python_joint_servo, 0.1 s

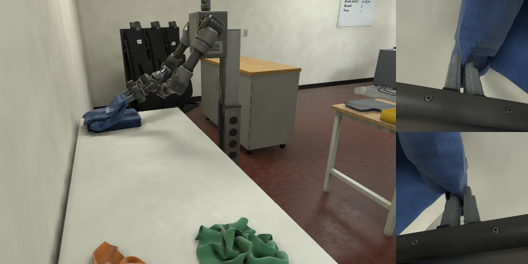R joints 30 25 -68 88 23 -39 -47, 644 -128 980, 88 20 -43, 42 9 90, 7. L joints 35 6 -86 77 62 -56 -57, 611 42 978, 90 5 -42, -42 -5 -91, 6. Torso joints 940. Base. Camera 487 1887 1446, -18 -91 -36, -98 20 -2
right.servo_j([0.530, 0.435, -1.178, 1.537, 0.405, -0.685, -0.813])
right.gripper.move(0.007)
left.servo_j([0.605, 0.109, -1.507, 1.346, 1.082, -0.970, -0.992])
left.gripper.move(0.006)
torso.move(0.940)
base.move(0.000, 0.000, 0.000)

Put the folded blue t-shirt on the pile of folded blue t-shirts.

right.servo_j([0.489, 0.439, -1.203, 1.528, 0.471, -0.640, -0.840])
right.gripper.move(0.005)
left.servo_j([0.570, 0.096, -1.536, 1.323, 1.125, -0.942, -0.996])
left.gripper.move(0.007)
